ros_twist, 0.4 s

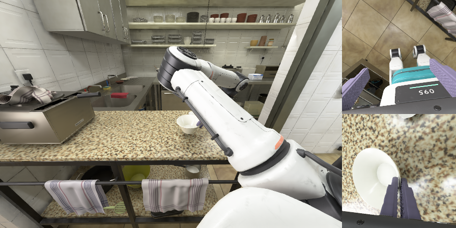R 380 -532 88, 43 16 -89, -83 -30 -46, 6. L 271 70 341, 0 0 -100, 0 -100 0, 128. Camera 134 -65 408, 62 -63 -46, -71 -70 0

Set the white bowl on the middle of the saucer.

right_twist: {linear: {x: 0.000, y: -0.001, z: 0.004}, angular: {x: 0.00, y: -0.01, z: 0.00}}
right_gripper: {position: 0.000}
left_twist: {linear: {x: 0.000, y: 0.000, z: 0.000}, angular: {x: 0.00, y: 0.00, z: 0.00}}
left_gripper: {position: 0.128}
